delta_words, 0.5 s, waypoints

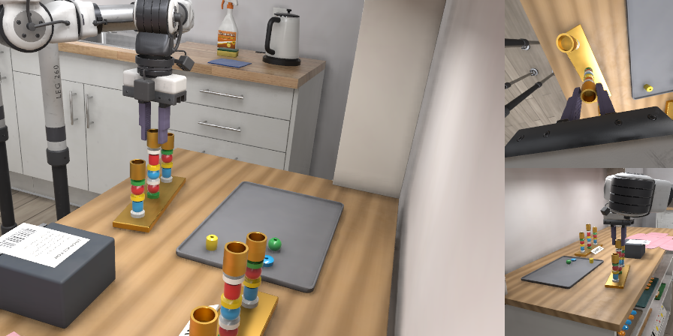R -165 288 844, 0 100 0, 93 0 -36, 27. Base. Camera 436, 3 37 93, 100 -9 0

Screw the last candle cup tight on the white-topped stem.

R left 1 near 1 tipaway 1 cw 63 close 10 B500500500
